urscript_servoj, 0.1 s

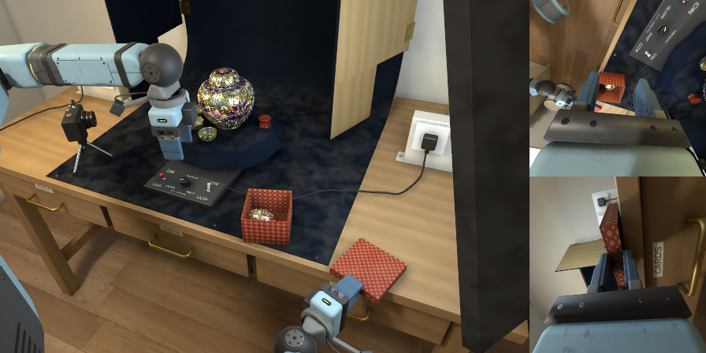R joints 37 1 -73 76 -56 -42 3, 630 162 10, 90 43 -1, -1 0 -100, 20. L joints 113 92 -107 130 93 -95 10, 380 476 230, 0 0 -100, 47 88 0, 54. Torso joints 220. Camera 323 -236 691, 25 74 -63, 93 -35 -4
servoj([0.6475, 0.0232, -1.2699, 1.3277, -0.9802, -0.7303, 0.0470]) # right
rq_move(202) # right
servoj([1.9745, 1.6122, -1.8754, 2.2704, 1.6246, -1.6573, 0.1755]) # left
rq_move(108) # left
set_torso([0.220])

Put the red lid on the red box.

rq_move(225) # right
